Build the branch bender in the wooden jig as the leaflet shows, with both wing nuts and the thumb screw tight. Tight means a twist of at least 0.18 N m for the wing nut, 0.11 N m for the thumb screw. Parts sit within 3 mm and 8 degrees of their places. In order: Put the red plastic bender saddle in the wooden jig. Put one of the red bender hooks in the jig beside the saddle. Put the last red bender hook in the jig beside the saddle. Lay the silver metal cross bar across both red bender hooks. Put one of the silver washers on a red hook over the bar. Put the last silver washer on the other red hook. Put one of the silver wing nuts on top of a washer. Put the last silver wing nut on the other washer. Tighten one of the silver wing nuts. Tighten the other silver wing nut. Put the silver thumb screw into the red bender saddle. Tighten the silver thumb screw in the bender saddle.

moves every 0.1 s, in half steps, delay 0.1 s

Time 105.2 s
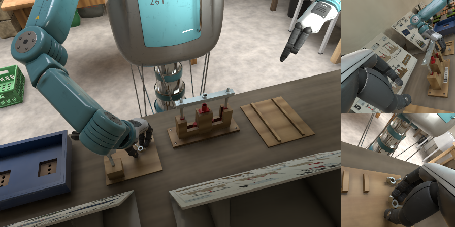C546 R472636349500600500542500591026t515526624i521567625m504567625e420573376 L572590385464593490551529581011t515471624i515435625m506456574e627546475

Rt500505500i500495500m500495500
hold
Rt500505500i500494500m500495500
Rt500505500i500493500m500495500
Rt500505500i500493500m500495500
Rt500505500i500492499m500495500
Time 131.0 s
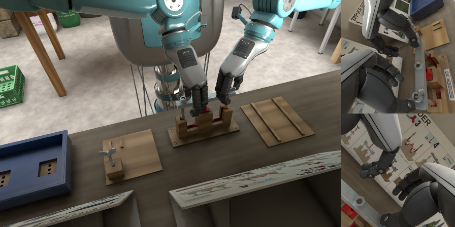C546 R509600353500600500537500407039t519518624i521572626m504572625e430531366 L532600361501600500564500577040t514483625i521428626m504428625e606563422

R478500486500490500500t498507499 L474500493500488500500t499495499
R474500493500488500500t497507499 L473500503499488502500t500494499
R473502500500488500500 L474500512500488500500t502493500
R474502509500488500500t495502500 L479502518500486500500t503494500
R477502517500488500500t495499501 L485500527500486500500t505495500
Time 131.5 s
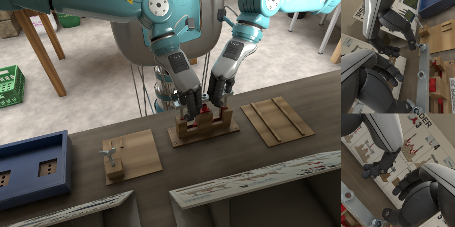C546 R504600352500600500546500411029t519527623i521572626m504572625e422530368 L527600362500600500555500584036t510479624i521428626m504428625e602564419

R483502525502488501500t494497501 L495500530500488500500t506496500
R491502529502490501500t495494501 L505502531500488500500t507498500
R499502531500490500500t496493501 L516504527502488501500t507501501
R508502531500488500500t498492501 L526504522502486501500t505504501
R516502524500488500500t500492501 L529502512500486500500t502505501
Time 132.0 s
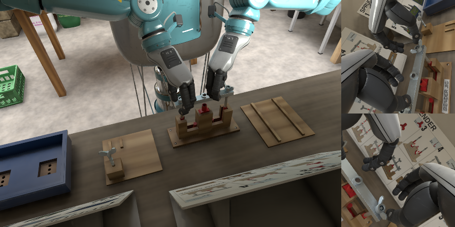C546 R503600358500600500555500416032t511525624i521572626m504572625e419530368 L529600368500600500545500590030t518473624i521428626m504428625e605565423

R524502518500488500500t502493501e517494496 L531502504501486498500t500506501
R528500511500488500500t503495500 L531502495501488498500t498507501
R529500504500488500500t504497500 L527500487500488500500t497506501
R531498495500488500500t505500500 L523500480500488500500t496505500e505490504
R526498488500490500500t505502500 L518500476500486500500t495504500
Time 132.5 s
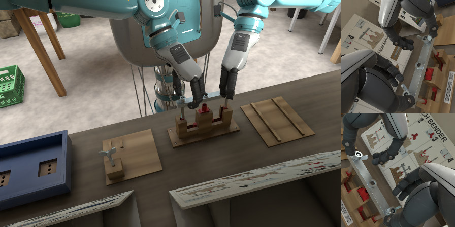C546 R509601361499600500564500423040t512517625i521572626m504572625e425529367 L536601367500600500534500594037t520480625i521428626m504428625e607565425

R521500482501490498500t505503500 L509500471498486499500t494502500
R514502478501490498500t504505500 L499500470498488499500t494499500
R507500474500490500500t504506500 L491500474500488500500t494497499
R498500472500488500500t502508499 L484500478500488500500t496494499
R488500474498488499500t500508499 L479500484500488500500t498493499
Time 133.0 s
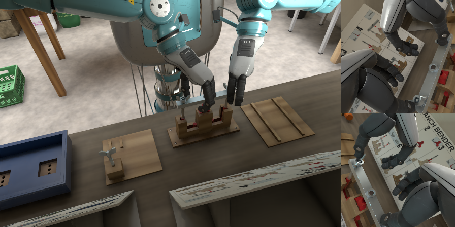C546 R513600356500600500571501429040t519517625i521572626m504572625e425529367 L536601361500600500523499597042t513485625i521428626m504428625e603565421

R482500479498490499500t498508499 L474500490499488502500t501492499
R485500487500492500500t497506499 L480500496497490500500t502493499
R491500492t495504499 Lt504492499
L494500500t505494500
Rt495499500 Lt506496500
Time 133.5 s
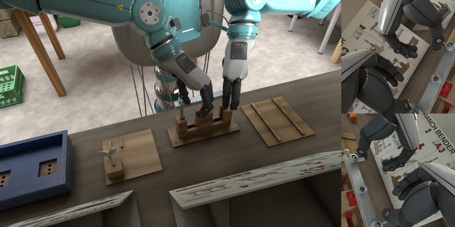C546 R510600353500600500576500434030t518526624i521572626m504572625e421529368 L532601359500600499515500599034t511477624i521428626m504428625e599566418

Rt496497501
Rt496496501 Lt505499500
Rt496496501
R496502502t497495500 L496500502t504500501
R487502502500496500500 L489500506502494501500t503501501
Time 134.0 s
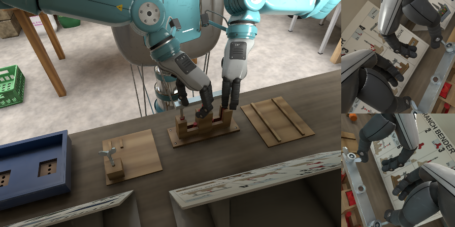C546 R510600353500600500575500434032t514525624i521572626m504572625e421529368 L532601359500600499516501599032t515475624i521428626m504428625e599566418

R479502503500490500500t499495500 L481500513502490501500t503502501
R475500507500488500500 L482500521501486498500
R476500516500488500500t499495501 L489502528501486498500t503503500
R482500524500488500500 L499502531500486500500
R489500528500488500500t500496501 L510502530500486500500t501504500
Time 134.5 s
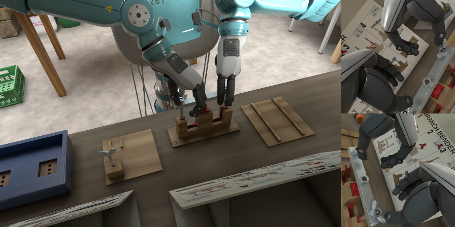C546 R504600355500600500581500442036t513521624i521572626m504572625e415529369 L529601365500600500505500600033t518476624i521428626m504428625e597568416

R499502528500488500500t502497500e496494502 L521502524500486500500t499504500
R506502529500488500500 L528500517500488500500t497503500e516496512
R514500526500488500500t503499500 L532500509501488498500t496502500
R521498521500490500500t504500500 L531498501500488500500t496500500
R525500517500490500500t504502500 L528500495500486500500t498499500
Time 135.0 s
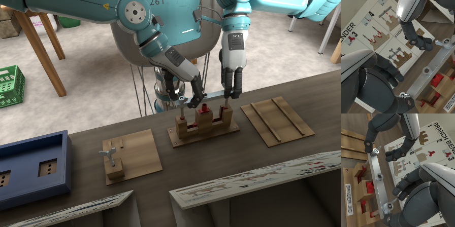C546 R506601361500600500587500450039t513518624i521572626m504572625e416528369 L535601369500600500494500600036t516479624i521428626m504428625e601568420

R527500508500488500500t504503500 L525500487500486500500
R527500500500488500500 L520502480500488500500t500499500
R527500494500488500500t503504500 L515500476500488500500
R523500486500488500500t503505500 L507500474500486500500
R516500479500490500500t502506500 L497500473498486499500
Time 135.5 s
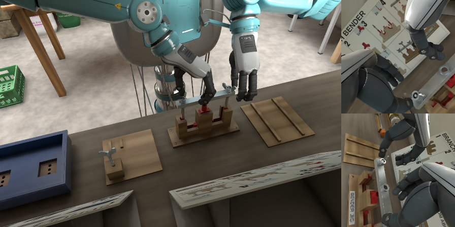C546 R513601362499600500592501461039t516518625i521572626m504572625e422527368 L540601364500600500481500598036t515479624i521428626m504428625e600568419

R508500475500490500500t501507499 L489500477498488499500
R502500473500490500500 L483500480500488500500
R494500473500488500500t498506499e496494502 L478500486500486500500t503496500
R486500477500488500500t497504499e489490504 L473500495500486500500
R476500485498490499500t496502500 L472500505500488500500t504496500
